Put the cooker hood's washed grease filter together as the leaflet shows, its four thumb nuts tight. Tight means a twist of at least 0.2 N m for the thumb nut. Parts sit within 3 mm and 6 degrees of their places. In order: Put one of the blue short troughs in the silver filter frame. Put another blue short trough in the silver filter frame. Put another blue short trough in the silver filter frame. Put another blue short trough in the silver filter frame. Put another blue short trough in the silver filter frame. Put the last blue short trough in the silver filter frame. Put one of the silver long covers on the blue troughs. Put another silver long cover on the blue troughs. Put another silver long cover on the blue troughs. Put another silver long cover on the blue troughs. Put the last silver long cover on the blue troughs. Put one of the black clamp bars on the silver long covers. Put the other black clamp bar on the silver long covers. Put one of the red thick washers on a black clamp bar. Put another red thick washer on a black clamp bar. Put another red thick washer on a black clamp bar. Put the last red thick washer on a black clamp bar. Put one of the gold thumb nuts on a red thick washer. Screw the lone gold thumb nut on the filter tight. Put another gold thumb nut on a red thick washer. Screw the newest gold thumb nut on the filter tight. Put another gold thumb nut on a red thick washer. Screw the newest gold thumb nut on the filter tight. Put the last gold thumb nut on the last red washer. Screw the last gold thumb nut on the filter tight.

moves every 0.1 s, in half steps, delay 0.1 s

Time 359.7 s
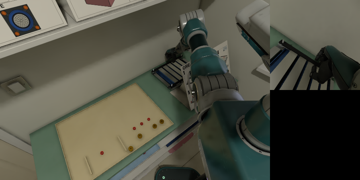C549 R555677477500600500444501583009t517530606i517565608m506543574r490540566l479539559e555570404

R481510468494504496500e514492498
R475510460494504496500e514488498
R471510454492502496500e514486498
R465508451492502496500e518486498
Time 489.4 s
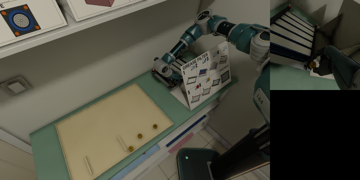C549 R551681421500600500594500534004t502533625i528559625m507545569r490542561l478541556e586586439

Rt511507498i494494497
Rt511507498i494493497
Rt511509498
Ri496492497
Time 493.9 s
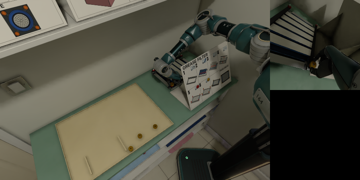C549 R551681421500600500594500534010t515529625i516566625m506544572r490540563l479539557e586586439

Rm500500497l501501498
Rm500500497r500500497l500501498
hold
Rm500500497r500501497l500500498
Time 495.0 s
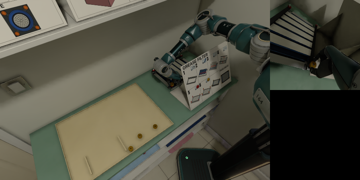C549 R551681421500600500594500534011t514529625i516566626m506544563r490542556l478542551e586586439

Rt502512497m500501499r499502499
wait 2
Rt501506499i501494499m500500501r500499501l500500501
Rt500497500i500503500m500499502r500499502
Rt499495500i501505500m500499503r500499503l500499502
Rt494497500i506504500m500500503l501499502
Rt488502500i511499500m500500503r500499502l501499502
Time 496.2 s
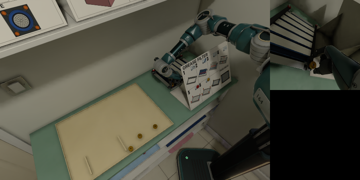C549 R551681422500600500594500534007t498531625i532563626m506545568r490541560l478541554e586586439

Rt508510500i493489498m500500501
Rt509506500i495493498
Rt509505500i496495499l501500501
Rt510505499i496496498r500499501
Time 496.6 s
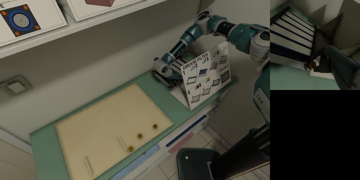C549 R551681421500600500594500534001t501535625i528558625m506545569r490542561l478541555e586586439

Rt510506499i494496498
Rt511506498i493496497m500500501
Rt512507498i493496498
Rt512508498i494494498
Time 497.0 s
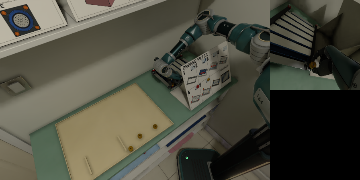C549 R551681421500600500594500534007t505531625i523562625m506545569r490541562l479541556e586586439

Rt511509498i495493498
Rt510510497
Rt504500499i497502500
Rt503497499i498505500
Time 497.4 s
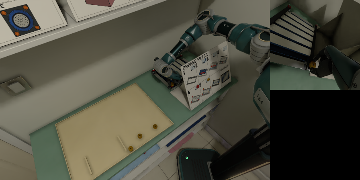C549 R551681421500600500594500534010t514529625i516564626m506545570r490541562l479541556e586586439

Rt502496500i499506500
Rt498497500i503504500
Rt490500500i510501500
Rt484505500i514495500
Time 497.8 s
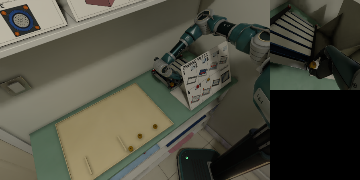C549 R551681422500600500594500534017t514525625i517570626m506545570r490541562l479541556e586586439

R502500498t484508500i514492500
Rt492509500i507492500
Rt501510500i500491499
Rt508511500i495490498
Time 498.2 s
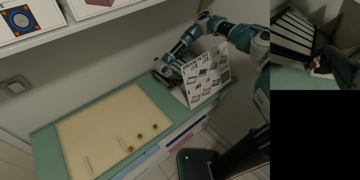C549 R551681422500600500594500534006t498533625i532562626m506545570r490541562l479541556e586586439

Rt509510499i494490497
Rt509506500i496495498
Rt509505499i495496498
Rt510505499i495496498
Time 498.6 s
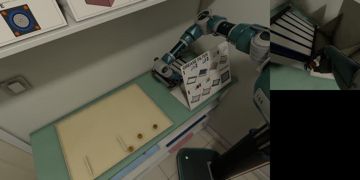C549 R551681421500600500594500534001t501535625i528558625m506545570r490541562l479541556e586586439

Rt511505499i494496498
Rt512506498i494496498
Rt513507498i494495498
Rt512509497i494494497
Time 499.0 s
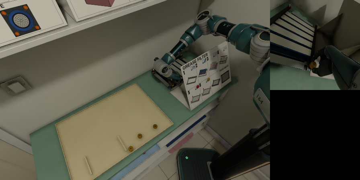C549 R551681422500600500594500534008t506530625i522562626m506545570r490541562l479541556e586586439

Rt511510497
hold
Rt504498500i498503501
Rt503496500i498506501
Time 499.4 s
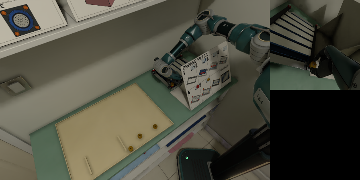C549 R551681421500600500594500534011t514529625i516565625m506545570r490541562l479541556e586586439

Rt500496500i500505500
Rt493498500i506503500
Rt486503500i513498500
Rt483507500i515493500
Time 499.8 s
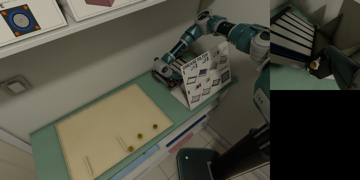C549 R551681422500600500594500534017t512525625i519570626m506545570r490541562l479541556e586586439

Rt489509499i511491499
Rt498510500i503491499
Rt506511499i496490498
Rt508510500i493490498
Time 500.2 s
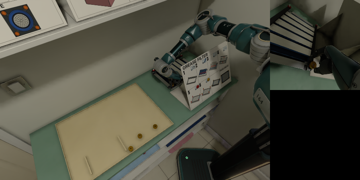C549 R551681422500600500594500534003t499534625i531560625m506545570r490541562l479541556e586586439

Rt509507500i495494498
Rt509506500i496495498
Rt510506499i496495498
Rt511505499i495496498
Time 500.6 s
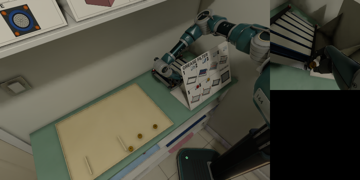C549 R551681421500600500594500534002t501534625i528559625m506545570r490541562l479541556e586586439

Rt512506498i493496498
Rt513507498i493495498
Rt513508498i493494498
Rt512510497i495493497
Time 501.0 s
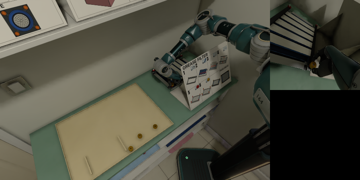C549 R551681422500600500594500534009t507530625i521563626m506545570r490541562l479541556e586586439

hold
Rt504500500i497502500
Rt503497500i498505500
Rt501496500
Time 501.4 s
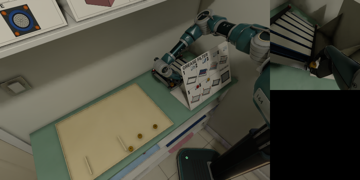C549 R551681422500600500594500534013t515528625i515566626m506545570r490541562l479541556e586586439

Rt496498500i504503500
Rt489501500i511499500
Rt484506500i515495500
Rt485508499i513493500
